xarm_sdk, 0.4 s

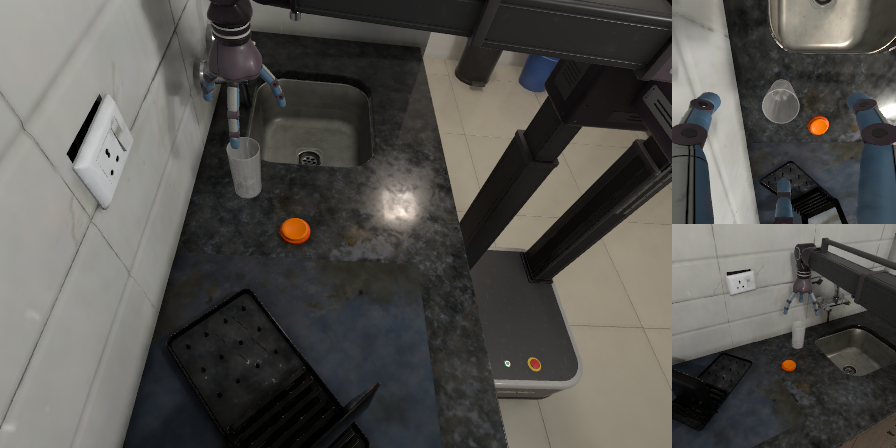R -24 -915 230, 0 0 -100, 50 86 0, 142, tips 0 -82 147, 71 41 147, -71 41 147. Camera 576 -786 735, -57 8 -82, 0 99 10
arm.set_servo_cartesian([-24.0, -915.3, 230.0, 179.8, 0.0, 149.8])
arm.set_gripper_position(850)
arm.move_thumb(0.0, -81.8, 146.7)
arm.move_index(70.7, 40.7, 146.7)
arm.move_middle(-70.8, 40.7, 146.7)

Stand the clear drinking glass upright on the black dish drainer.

arm.set_servo_cartesian([-24.0, -915.4, 182.2, 179.8, 0.1, 149.8])
